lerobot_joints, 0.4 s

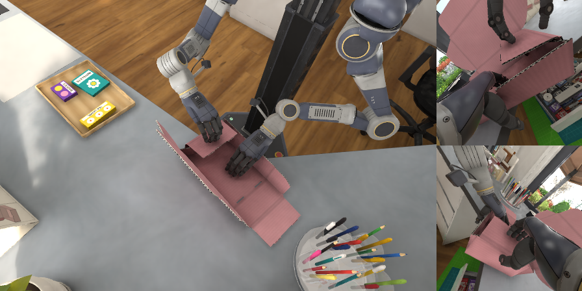R joints 32 25 -52 99 65 -80 -52, 413 9 843, 4 29 -96, 11 95 29, 51, tips 15 14 124, 21 79 125, 4 81 125, -13 79 122, -28 82 109. L joints -82 -38 33 118 153 55 -115, 381 132 750, 27 -2 -96, -96 8 -27, 96, tips 15 10 123, 21 -106 124, 4 -107 125, -12 -106 121, -28 -103 103. Torso joints 530. Base. Camera 808 282 1554, -45 -26 -86, -65 75 11
{"right_j1.pos": 31.6, "right_j2.pos": 24.7, "right_j3.pos": -51.6, "right_j4.pos": 98.5, "right_j5.pos": 64.5, "right_j6.pos": -80.3, "right_j7.pos": -52.1, "right_grip.pos": 53, "right_thumb_x.pos": 15.0, "right_thumb_y.pos": 14.4, "right_thumb_z.pos": 124.1, "right_index_x.pos": 20.8, "right_index_y.pos": 79.2, "right_index_z.pos": 124.8, "right_middle_x.pos": 4.1, "right_middle_y.pos": 81.5, "right_middle_z.pos": 125.2, "right_ring_x.pos": -12.6, "right_ring_y.pos": 79.5, "right_ring_z.pos": 121.5, "right_little_x.pos": -27.9, "right_little_y.pos": 81.6, "right_little_z.pos": 109.1, "left_j1.pos": -81.9, "left_j2.pos": -37.6, "left_j3.pos": 33.5, "left_j4.pos": 118.0, "left_j5.pos": 153.4, "left_j6.pos": 55.0, "left_j7.pos": -114.9, "left_grip.pos": 100, "left_thumb_x.pos": 15.5, "left_thumb_y.pos": 9.7, "left_thumb_z.pos": 123.2, "left_index_x.pos": 21.0, "left_index_y.pos": -106.3, "left_index_z.pos": 123.9, "left_middle_x.pos": 4.3, "left_middle_y.pos": -106.7, "left_middle_z.pos": 125.4, "left_ring_x.pos": -12.1, "left_ring_y.pos": -106.4, "left_ring_z.pos": 121.3, "left_little_x.pos": -28.1, "left_little_y.pos": -103.2, "left_little_z.pos": 102.9, "t1.pos": 530.5, "forward.pos": 0.0, "left.pos": 0.0, "turn_left.pos": 0.0}

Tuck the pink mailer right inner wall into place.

{"right_j1.pos": 27.5, "right_j2.pos": 28.6, "right_j3.pos": -54.0, "right_j4.pos": 96.9, "right_j5.pos": 58.1, "right_j6.pos": -82.0, "right_j7.pos": -45.6, "right_grip.pos": 52, "right_thumb_x.pos": 15.1, "right_thumb_y.pos": 14.3, "right_thumb_z.pos": 124.1, "right_index_x.pos": 20.7, "right_index_y.pos": 79.2, "right_index_z.pos": 125.8, "right_middle_x.pos": 3.5, "right_middle_y.pos": 78.7, "right_middle_z.pos": 125.7, "right_ring_x.pos": -12.6, "right_ring_y.pos": 79.7, "right_ring_z.pos": 121.6, "right_little_x.pos": -28.0, "right_little_y.pos": 81.7, "right_little_z.pos": 109.0, "left_j1.pos": -83.1, "left_j2.pos": -37.2, "left_j3.pos": 35.2, "left_j4.pos": 116.9, "left_j5.pos": 157.4, "left_j6.pos": 55.6, "left_j7.pos": -117.0, "left_grip.pos": 93, "left_thumb_x.pos": 15.2, "left_thumb_y.pos": 12.1, "left_thumb_z.pos": 122.6, "left_index_x.pos": 21.0, "left_index_y.pos": -106.0, "left_index_z.pos": 124.0, "left_middle_x.pos": 5.1, "left_middle_y.pos": -89.4, "left_middle_z.pos": 128.1, "left_ring_x.pos": -12.3, "left_ring_y.pos": -106.1, "left_ring_z.pos": 121.5, "left_little_x.pos": -28.1, "left_little_y.pos": -104.2, "left_little_z.pos": 102.5, "t1.pos": 529.4, "forward.pos": -0.1, "left.pos": 0.1, "turn_left.pos": 0.0}
